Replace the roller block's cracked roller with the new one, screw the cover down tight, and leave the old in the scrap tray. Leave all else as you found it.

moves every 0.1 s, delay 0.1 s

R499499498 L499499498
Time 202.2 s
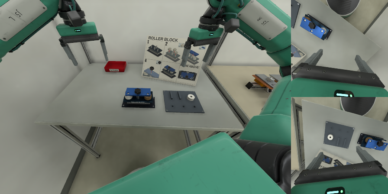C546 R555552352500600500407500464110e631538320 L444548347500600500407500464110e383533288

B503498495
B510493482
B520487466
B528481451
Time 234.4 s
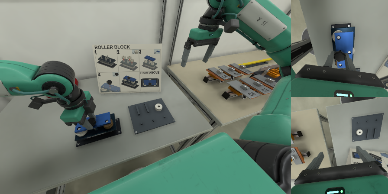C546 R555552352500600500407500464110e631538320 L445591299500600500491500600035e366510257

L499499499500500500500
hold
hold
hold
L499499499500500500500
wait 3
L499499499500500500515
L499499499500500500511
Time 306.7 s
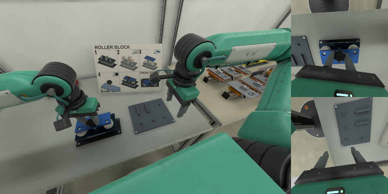C546 R529579311500600500469500595076e620526327 L445591299500600500400500491035e359544266

L499500499500554500500
L499500499500553500500e502509503
L499500499500549500500
L499500499500530500500
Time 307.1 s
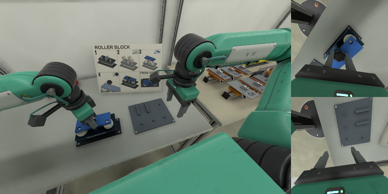C546 R529579311500600500469500595076e620526327 L445592299500600500424500565035e359547267

L499500499501510500500
hold
hold
L499500499500500500514
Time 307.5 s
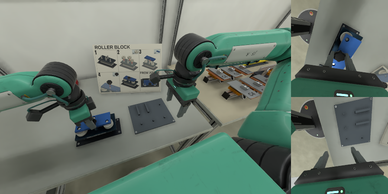C546 R529579311500600500469500595076e620526326 L445591299500600500444500583035e359549267

L499500499500500500511
hold
L500499499501499500500
L501499499501494500500
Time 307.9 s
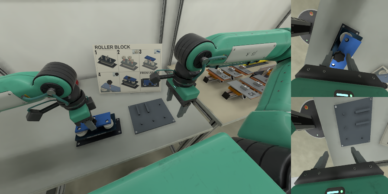C546 R529579311500600500469500595076e621526326 L445592299500600499445500583046e359549267

L501499499500475500500
L500499499500457500500e501492499
L500499499500448500500
L500499499500446500500e500491498
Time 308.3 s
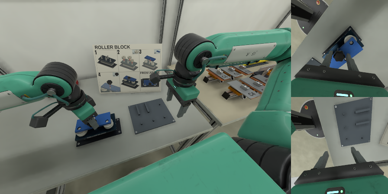C546 R529579311500600500469500595076e621526326 L445592299500600500414500551046e359547267

L500500499500446500500
L500500499500447500500e499490497
L500500498500446500500
L499499498500447500500
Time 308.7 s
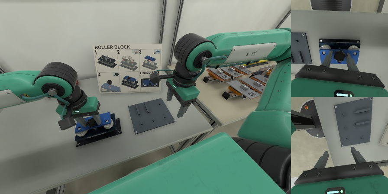C546 R529579311500600500469500595076e620526326 L446592299500600500402500483046e359543266

L500499498501447500500e498491496
L500499498501446500500
L500499499500447500500
L500499499500446499500e500490496
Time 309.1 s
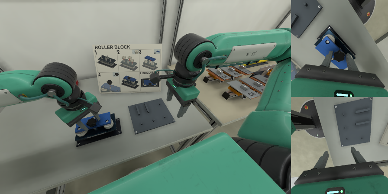C546 R529579311500600500469500595076e620526327 L445592299500600500452500412046e359539265

L499499499500446500500
L499499499500446500500
L500499499501446500500e501490497
L500499499501446500500
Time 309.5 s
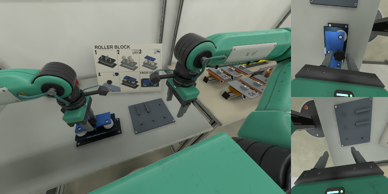C546 R529579311500600500469500595076e620526326 L445592299500600500531500405046e360534264

L501499499500446500500
L500499499500446500500e502488498
L499499500500447500500
L500499500500447500500
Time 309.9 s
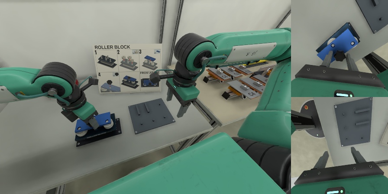C546 R529579311500600500469500595076e620526326 L445592299500600500585500448046e360530262

L500500499500446500500e503488497
L500500499501446500500
L500499498501446500500
L500499498500446500500e503488497
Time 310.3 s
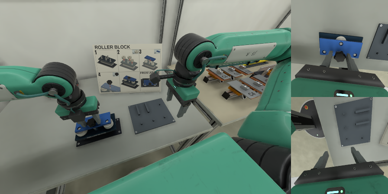C546 R529579311500600500469500595076e620526326 L445592299500600500594500534046e361524261

L499499499500446500500
L500499499500452500500
L500500499500471500500
L500499499500490500500
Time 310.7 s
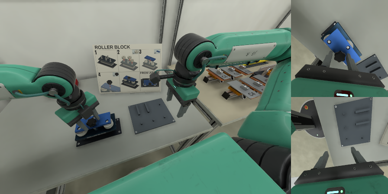C546 R529579311500600500469500595076e620526327 L445592299500600500552500586046e363519260

L500499499
hold
L500500499500500500460
L500500499500500500460
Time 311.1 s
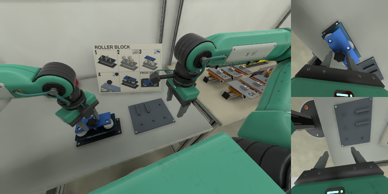C546 R529579311500600500469500595076e620526327 L445592299500600500544500590046e363519260

L500499499500500500465
hold
L500499498500505500500
L500500499500525500500e498504501
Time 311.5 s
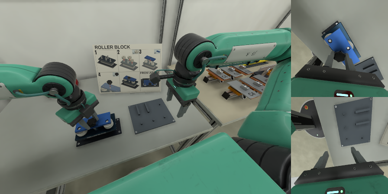C546 R529579311500600500469500595076e620526326 L445592299500600500544500590034e363519260

L500500499500544500500
L500500498500552500500
L500500498500554500500
L499500498500555500500e497512503
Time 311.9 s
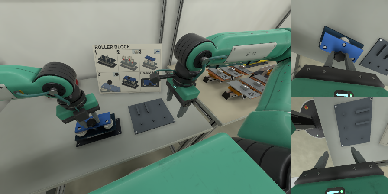C546 R529579311500600500469500595076e620526326 L445592299500600500589500546034e362522261

L499500498500553500500
L499499498500554500500
L499499498500554500500
L499499498500554500500e499511503
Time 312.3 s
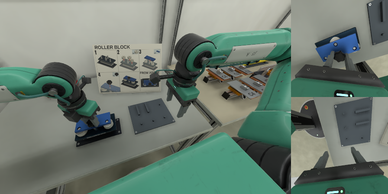C546 R529579311500600500469500595076e620526326 L445592299500600500597500478034e361528262

L498499498500553500500
L498499498500554500500
L498500498500554500500e498511502
L498500498500554500500
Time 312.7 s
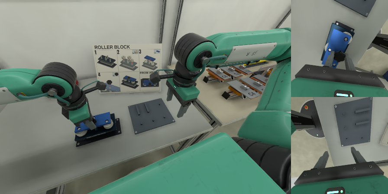C546 R529579311500600500469500595076e620526326 L445592299500600500542500409034e360533263

L499500498500554500500
L498500498500553500500e499510502
L498500498500553500500
L499500499500554500500
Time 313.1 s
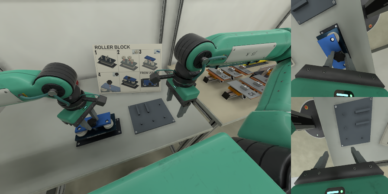C546 R529579311500600500469500595076e620526326 L446592299500600500464500407034e359537264

L499500499500554500500e500511503
L499500499500554500500
L499500499500554500500
L499500499500554500500e500509502
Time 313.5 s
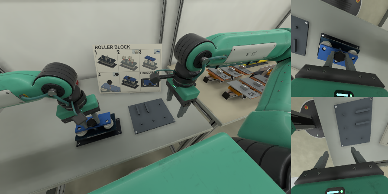C546 R529579311500600500469500595076e620526327 L446592299500600500408500462034e359542266

L499500499500554500500
L499500499500553500500
L499500499500553500500e500510502
L500500499500554500500
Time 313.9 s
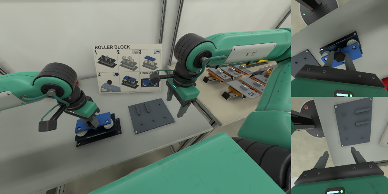C546 R529579311500600500469500595076e620526327 L445592299500600500408500540034e359546266

L500500499500549500500e501506502
L500500499500529500500
L501500499500510500500
hold
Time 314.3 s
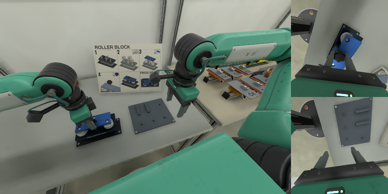C546 R529579311500600500469500595076e620526327 L445592299500600500444500583034e359548267

hold
L501500499500500500514
L501500499500500500511
hold
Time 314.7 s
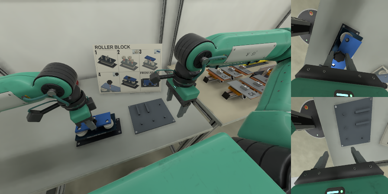C546 R529579311500600500469500595076e621526327 L445592299500600500444500583047e359548267

hold
L499499499500495500500
L499499499500475500500
L499499499501456500500
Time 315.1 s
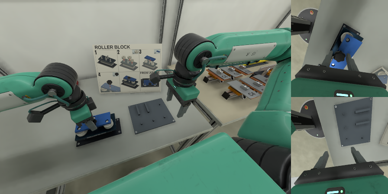C546 R529579311500600500469500595076e620526326 L445592299500600500438500578045e359548267

L500499499501448500500e498493497
L500499498500446500500
L500499498500447500500e500491498
L500499499500446500500
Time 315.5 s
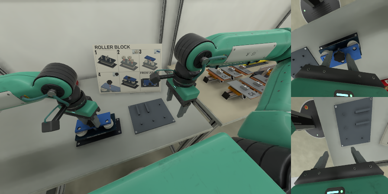C546 R529579311500600500469500595076e620526327 L445592299500600500401500513045e359545266

L500499499500446499500e499490496
L500499498500447499500
L500499499500447500500
L500500499500446500500e501491498
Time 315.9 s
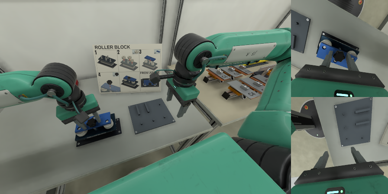C546 R529579311500600500469500595076e620526327 L445592299500600500422500438045e359541265

L500500499501446500500
L500499499500447500500
L500499499500447500500e501490498
L500500500500446500500
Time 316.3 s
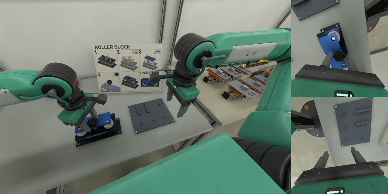C546 R529579311500600500469500595076e620526327 L445592299500600500491500400045e359537264

L500500499500446500500
L499499499500446500500e501490497
L499499499501447500500
L500499499501446500500
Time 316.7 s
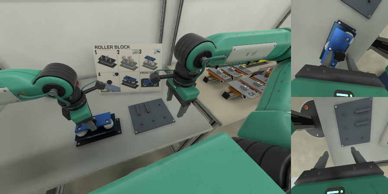C546 R529579311500600500469500595076e620526326 L445592299500600500566500425045e360533263

L500499499500446500500e502489497
L500499499500447500500
L500499499500447500500
L500499499500447500500e504487498
